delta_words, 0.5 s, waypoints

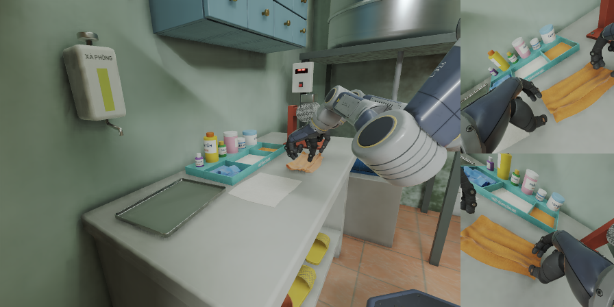R 348 271 901, -16 98 -12, -81 -6 59, 24, tips 15 27 124, 24 67 125, 6 67 125, -10 40 65, -21 39 59. L 239 249 743, 8 98 18, 77 5 -64, 39, tips 15 -20 124, 25 -74 126, 6 -74 125, -10 -41 63, -22 -39 59. Base. Camera 312, -2 29 96, 100 5 0

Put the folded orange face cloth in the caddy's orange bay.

R left 11 up 17 near 4 tipaway 0 open 1t500500500i500500499m500500500r500500500l500500500 L left 28 up 26 near 50 tipaway 0 open 3t500502500i499498499m500499500r500500503l500500500 B500500500
